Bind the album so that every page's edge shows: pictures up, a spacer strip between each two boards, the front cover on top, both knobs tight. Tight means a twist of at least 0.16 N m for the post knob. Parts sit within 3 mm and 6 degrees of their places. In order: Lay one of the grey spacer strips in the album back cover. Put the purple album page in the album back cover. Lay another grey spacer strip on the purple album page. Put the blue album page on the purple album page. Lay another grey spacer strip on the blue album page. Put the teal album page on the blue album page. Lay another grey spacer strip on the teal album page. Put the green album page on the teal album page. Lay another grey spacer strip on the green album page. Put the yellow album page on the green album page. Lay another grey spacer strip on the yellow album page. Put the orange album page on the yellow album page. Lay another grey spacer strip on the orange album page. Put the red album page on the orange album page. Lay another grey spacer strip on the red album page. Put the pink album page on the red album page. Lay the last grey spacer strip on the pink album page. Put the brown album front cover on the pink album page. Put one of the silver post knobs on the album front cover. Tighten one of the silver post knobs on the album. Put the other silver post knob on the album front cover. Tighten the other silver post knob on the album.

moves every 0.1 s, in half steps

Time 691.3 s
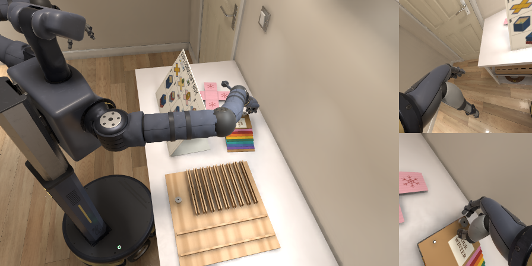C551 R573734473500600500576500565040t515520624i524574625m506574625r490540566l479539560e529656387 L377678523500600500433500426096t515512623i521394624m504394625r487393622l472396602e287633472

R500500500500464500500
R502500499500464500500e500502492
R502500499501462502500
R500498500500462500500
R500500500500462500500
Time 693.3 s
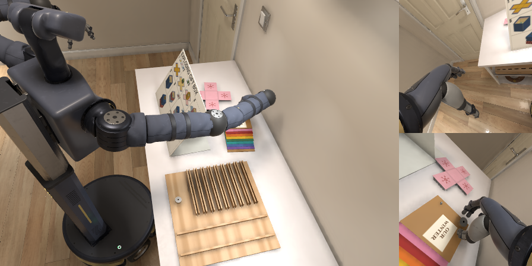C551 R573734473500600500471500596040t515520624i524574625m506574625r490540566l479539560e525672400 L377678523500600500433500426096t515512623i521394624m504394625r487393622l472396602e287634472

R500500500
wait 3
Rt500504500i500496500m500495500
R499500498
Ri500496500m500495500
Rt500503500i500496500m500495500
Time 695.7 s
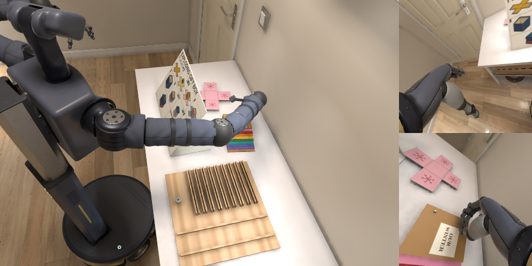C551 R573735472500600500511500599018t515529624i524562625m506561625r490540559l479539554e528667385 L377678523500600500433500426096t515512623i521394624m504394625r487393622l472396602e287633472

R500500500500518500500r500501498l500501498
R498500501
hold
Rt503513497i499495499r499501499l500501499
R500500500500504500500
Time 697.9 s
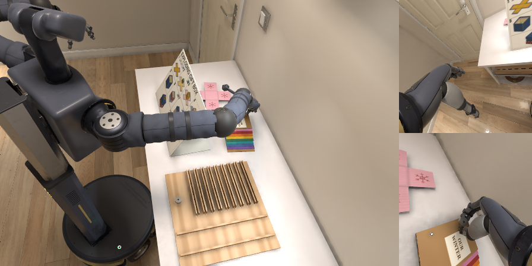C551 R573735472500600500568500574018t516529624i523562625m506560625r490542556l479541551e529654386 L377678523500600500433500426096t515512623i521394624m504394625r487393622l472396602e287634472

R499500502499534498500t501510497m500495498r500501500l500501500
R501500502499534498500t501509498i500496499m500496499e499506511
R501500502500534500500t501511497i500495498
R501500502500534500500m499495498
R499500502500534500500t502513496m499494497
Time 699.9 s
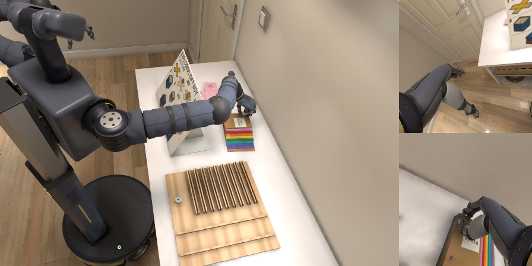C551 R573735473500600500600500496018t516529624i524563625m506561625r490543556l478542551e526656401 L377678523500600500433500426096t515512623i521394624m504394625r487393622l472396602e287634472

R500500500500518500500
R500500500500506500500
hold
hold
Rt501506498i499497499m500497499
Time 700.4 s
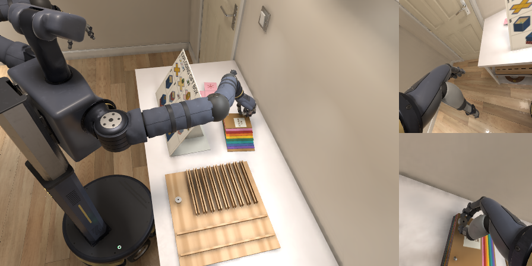C551 R573735473500600500599500487018t516529624i524563625m506561626r490543556l478542551e525656404 L377678523500600500433500426096t515512623i521394624m504394625r487393622l472396602e287634472

Rt500502500i500499500m500499500
Rt500499500i500501500m500501500
Rt500498500i500502500m500502500
Rt500497500i500504500m500504500
Rt500496500i500505500m500505500
Rt500492500i500509500m500512500r500499502l501498502
Rt500494500r500498506l500499503
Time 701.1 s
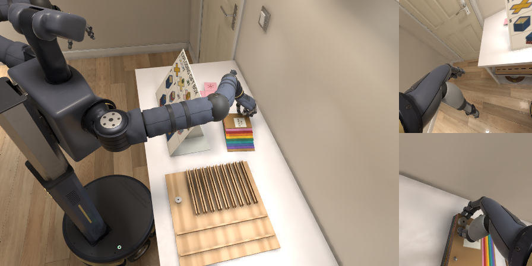C551 R573735473500600500599500487035t515521624i524571625m506571626r490542557l479541552e525656404 L377678523500600500433500426096t515512623i521394624m504394625r487393622l472396602e287634472

Rr500499504l500499504
Rr500499503l500499503
R500500500500498500500r500500502l501497504
R500500500500484500500l501498503
R499498498500470500500r500500502l500500503
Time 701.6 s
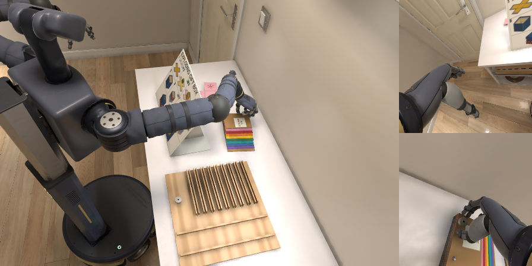C551 R573735473500600500600500495041t515519624i524574625m506575626r490541563l479538558e525656402 L377678523500600500433500426096t515512623i521394624m504394625r487393622l472396602e287634472

R499498498500462500500m501500499r500500502l500500501
R502498499502462499500r500500502l500500501e509490466
R502498499502462499500r500500502l500500501
R500498500500462500500
R500500500500462500500r500499501
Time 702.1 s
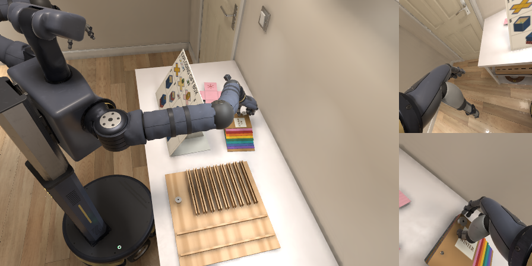C551 R573734472500600500595500530041t515519624i524574625m507575625r490541565l478539559e527655394 L377678523500600500433500426096t515512623i521394624m504394625r487393622l472396602e287634472

R502500499500462500500
R499500498501460502500
R499500498501462502500
R500500500502462499500e503496480
R500500500502462499500
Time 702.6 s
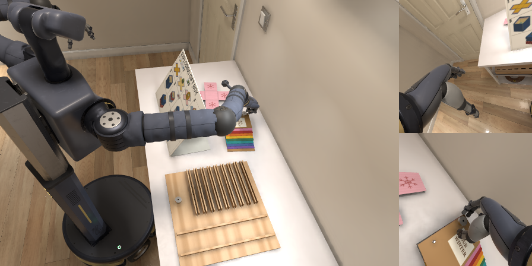C551 R573734472500600500579500562041t515519624i524574625m507575625r490540566l478539559e529655387 L377678523500600500433500426096t515512623i521394624m504394625r487393622l472396602e287633472

R500498500500462500500
R500500500500462500500
R502500499500462500500
R501502498500460500500
R501500498500460500500
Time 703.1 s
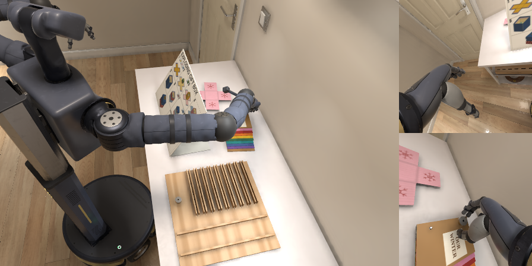C551 R573734472500600500552500585041t515519624i524574625m507575625r490540566l478539559e529658384 L377678523500600500433500426096t515512623i521394624m504394625r487393622l472396602e287633472

R499500498500462500500
R498500501500462500500
R498500501500460500500
R500500500500460500500
R500500500500460500500
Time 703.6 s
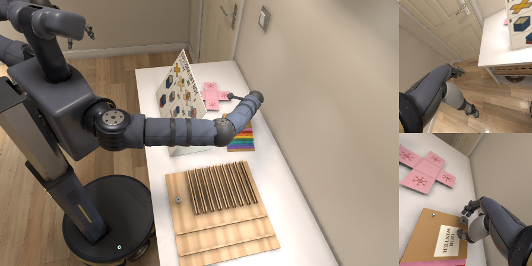C551 R573734472500600500519500598041t515519624i524574625m507575625r490540566l478539559e529665384 L377678523500600500433500426096t515512623i521394624m504394625r487393622l472396602e287633472

R500500500500460500500
R502500499500462500500
R502500499500462500500
R500500500500460500500
R500500500500460500500
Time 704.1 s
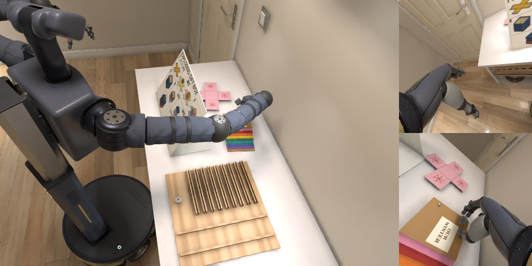C551 R573734472500600500483500599041t515519624i524574625m507575625r490540566l478539559e527671392 L377678523500600500433500426096t515512623i521394624m504394625r487393622l472396602e287633472

R501500502499464498500
R500500500499478498500
hold
hold
hold
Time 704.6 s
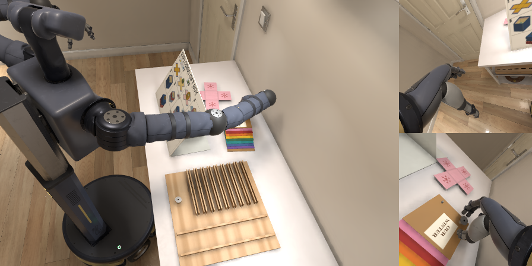C551 R573734472500600500470500595041t515519624i524574625m507575625r490540566l478539559e524672401 L377678523500600500433500426096t515512623i521394624m504394625r487393622l472396602e287633472

hold
hold
R499500502t500505500i500495500m500496500
R499500502
Ri500495500m500496500
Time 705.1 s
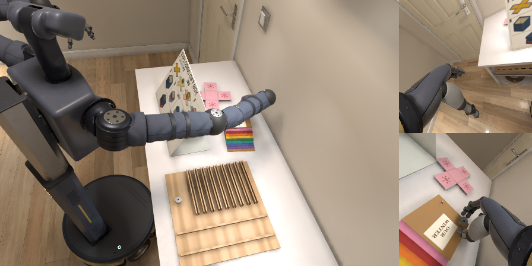C551 R573734473500600500470500595033t515523624i524570625m507571625r490540566l478539559e524672401 L377678523500600500433500426096t515512623i521394624m504394625r487393622l472396602e287633472

Rt500504500i500495500m500496500
Ri500495500m500496500
Rt500503500i500495500m500496500
R500498500t499504500i499495500m500496500
Ri499500500m500496500
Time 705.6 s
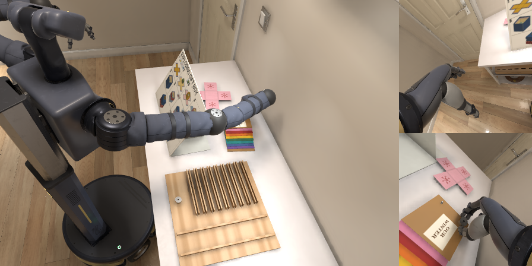C551 R573734473500600500470500595022t515528624i524564626m507565625r490540566l478539559e524672401 L377678523500600500433500426096t515512623i521394624m504394625r487393622l472396602e287633472

Rt500504500m500496500
Rt500499500i500498499m500501500
Rt501505499i500495499m500499499
R500500500500502500500t501510497i499493498m499496498r500500497l501500498
R500502500500514500500t501512497i499493498m499494498
R500502500500526500500t500509498i499494499m500496499r500500497l501501497e515490454
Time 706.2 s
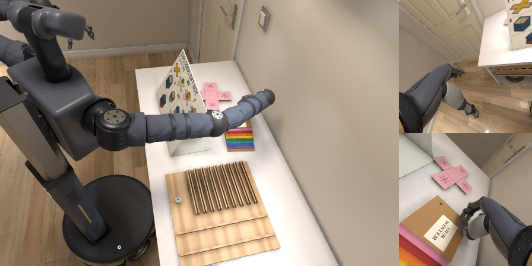C551 R573734473500600500477500597018t515530624i524563625m506564624r490540563l479539558e525672399 L377678523500600500433500426096t515512623i521394624m504394625r487393622l472396602e287633472

R499502498500532500500t501508498r500500497l501500497
R499502498500534500500r500500497
R499502498501534502500t502510497i499494498m500496498r500500497l500500498
R499502498501534502500t503511497i499493498m500495498r500500497l500500498
R500502500500534500500t503512497m500494498l500500498
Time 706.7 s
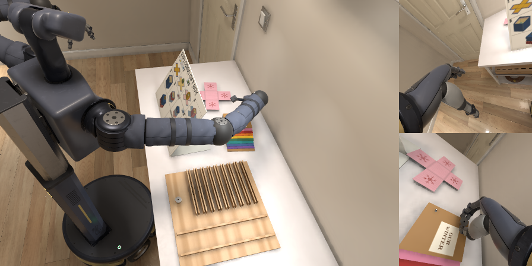C551 R573734473500600500508500600018t514530624i524562625m507564625r491540559l479539554e528668387 L377678523500600500433500426096t515512623i521394624m504394625r487393622l472396602e287634472

R498502501500532500500r500501498l500501498
R498502499500520500500
R500502500500508500500m499494498r499501499l500501499
R500502500
Rr499501499l500501499
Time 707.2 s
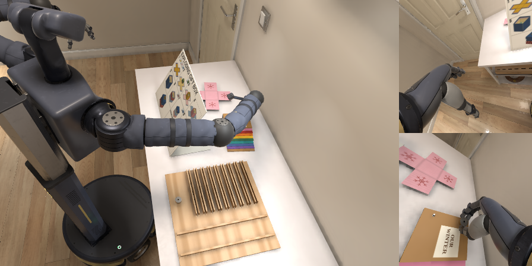C551 R572734473500600500520500598018t514530624i524562625m506564625r490541557l479541552e529666384 L377678523500600500433500426096t515512623i521394624m504394625r487393622l472396602e287634472

hold
R500502500500502500500
R500502500500514500500t504512496r500502499l500501499e501484498
R500502500500526500500
R500502500500532500500
R500502500500534500500t503511498m500496499
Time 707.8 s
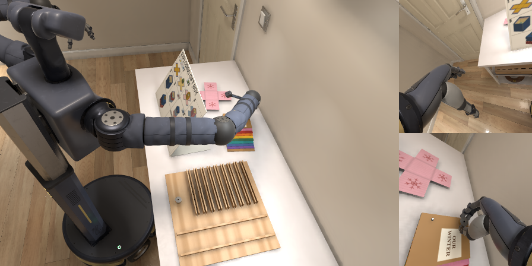C551 R572734473500600500535500594018t515530624i524562625m506564625r490543556l478542551e529662383 L377678523500600500433500426096t515512623i521394624m504394625r487393622l472396602e287633472

R500500500500534500500t502512497i498492497m500495498
R500502500500534500500
R500502500500534500500
R500500500498532501500t503511497i499493498m500496499e498476515
R500500500498522501500t503512497m500495499
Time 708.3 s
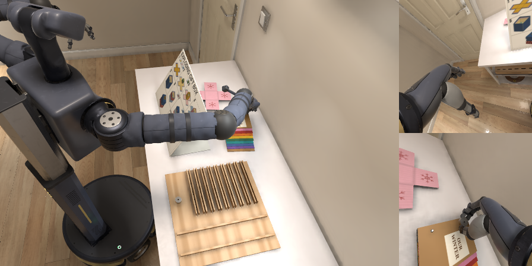C551 R572734473500600500562500579018t515530624i524562625m506564625r490543556l478542551e529656385 L377678523500600500433500426096t515512623i521394624m504394625r487393622l472396602e287633472

Rt503511497m500496499
Rt502508498i499494498m500497499
hold
R500502500500502500500
R500502500500514500500
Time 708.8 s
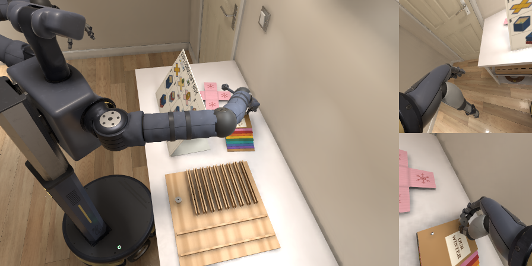C551 R572734473500600500566500575018t515530624i524562625m506564625r490543556l478542551e529655386 L377678523500600500433500426096t515512623i521394624m504394625r487393622l472396602e287633472

R498502501500526500500
R498502501500534500500t503510497i498493498m500496498
R500500500500534500500t503512497m500495498e497490518
R500500500500534500500i498492498m500494498
R500500500500534500500t502510498i498493498m500496499
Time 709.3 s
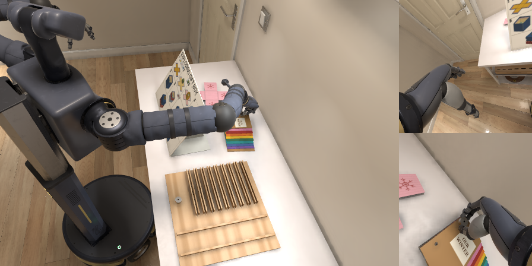C551 R572734473500600500586500552018t515530624i524562625m506564625r490543556l478542551e528653389 L377678523500600500433500426096t515512623i521394624m504394625r487393622l472396602e287633472

R500500500500534500500t502507498i499494498m500497499
R500502500500532500500
R500502500500520500500t502508498
hold
hold
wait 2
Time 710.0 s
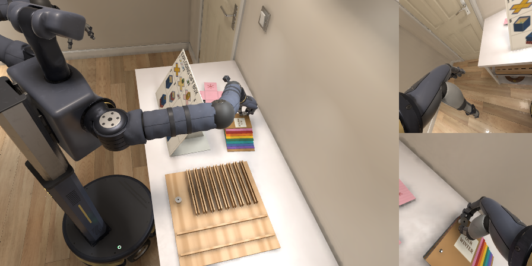C551 R572734473500600500593500536018t515530624i524562625m506564625r490543556l478542551e528653393 L377678523500600500433500426096t515512623i521394624m504394625r487393622l472396602e287633472

hold
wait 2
R500500500500514500500
R500500500500528500500t502510497i498493498m500496499e495496525
R500500500500534500500t502509498i498494498
R500500500500534500500
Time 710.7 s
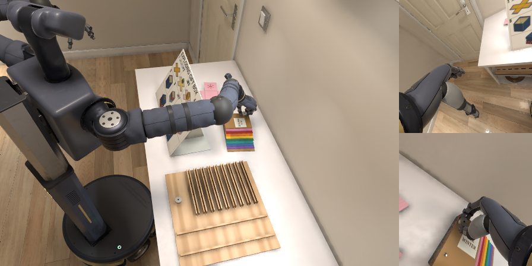C551 R573734473500600500599500517018t515530624i523562625m506564625r490543556l478542551e527653397 L377678523500600500433500426096t515512623i521394624m504394625r487393622l472396602e287633472

R500500500500532500500t501508498m501497499
R500500500498532501500
R499502498498534501500
R499502498500532500500
R500502500500520500500
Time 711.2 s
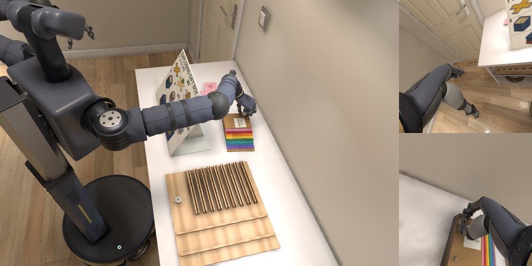C551 R573734473500600500599500488018t515530624i523562625m507564625r490543556l478542551e525655404 L377678523500600500433500426096t515512623i521394624m504394625r487393622l472396602e287633472

Rt502510497i499493498m500496498
Rt502512497m499495498
hold
Rt502508498i499495499m500497499
Rt502506498i499496499
Rt501502500i500498500m500499500
Rt500499500i500501500m500501500
Rt500498500i500502500m500502500
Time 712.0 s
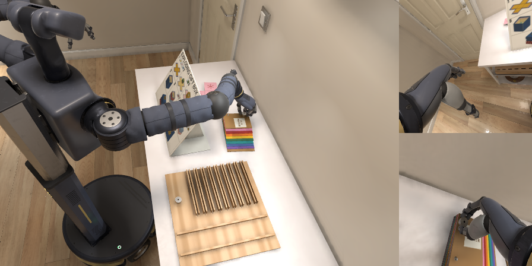C551 R573735473500600500599500487021t515529624i524563625m506565625r490543556l478542551e524655405 L377678523500600500433500426096t515512623i521394624m504394625r487393622l472396602e287633472

Rt500497500i500503500m500503500
Rt500496500i500504500m500504500
R500498500t500492500i500510500m500507500r500498504l500498503
Rm500506500r500499503l500499503
Rr500498507l501498506
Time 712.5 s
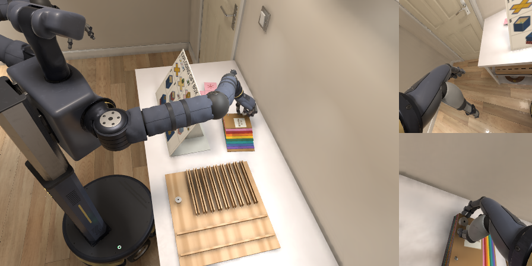C551 R572735473500600500599500487038t515521624i524573625m506573625r490542559l478541553e524655405 L377678523500600500433500426096t515512623i521394624m504394625r487393622l472396602e287633472

Rm500502500r500500504l501499503
R500500500500496500500r500500504
R500498500500484500500r500500502l500500502e503490489
R500498500500470500500r500500502
R499496498500462500500r500500502
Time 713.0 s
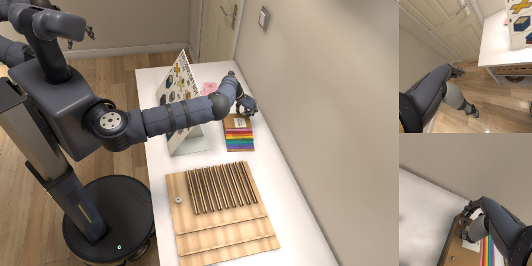C551 R572735473500600500600500502040t515520624i524574625m506574625r490541564l478540558e525654402 L377678523500600500433500426096t515512623i521394624m504394625r487393622l472396602e287634472

R499496498500462500500l500500502
R502498499500462500500r500499501
R502500499502462499500r500499501e508494471
R500500500502462499500
R500500500500462500500l501499500
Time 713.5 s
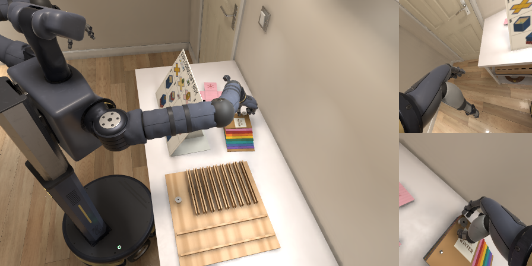C551 R573734473500600500593500537040t515520624i524574625m506574625r490540566l478540559e527652394 L377678523500600500433500426096t515512623i521394624m504394625r487393622l472396602e287633472

R499502498500460500500
R500500500500460500500
R500500500500462500500
R500498500501462502500
R499500498501462502500e503504482
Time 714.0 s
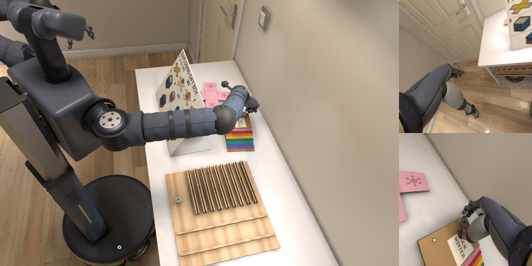C551 R572734473500600499574500567040t515520624i524574625m506574625r490540566l479539559e529654387 L377678523500600500433500426096t515512623i521394624m504394625r487393622l472396602e287633472

R500500500502462499500 Le500498500
R502500499502462499500
R501500498500462500500
R502498499500462500500
R499502498500460500500
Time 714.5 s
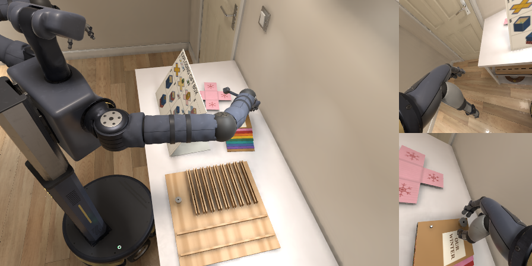C551 R573734473500600500546500589040t515520624i524574625m506574625r490540566l479539559e529658384 L377678523500600500433500426096t515512623i521394624m504394625r487393622l472396602e287633472

R499502498500460500500
R500500500500460500500
R500500500500462500500
R500500500500462500500
R500502500500460500500
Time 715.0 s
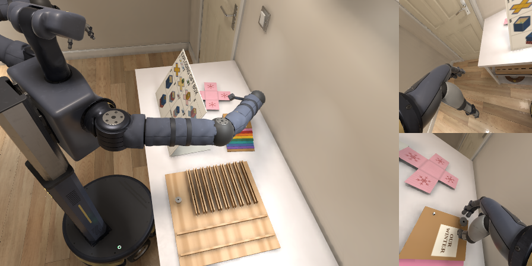C551 R573734473500600500512500599040t515520624i524574625m506574625r490540566l479539559e528666385 L377678523500600500433500426096t515512623i521394624m504394625r487393622l472396602e287633472

R500502500500460500500
R500500500499462498500
R500500500499462498500
R500500500500460500500
R502500499500464500500
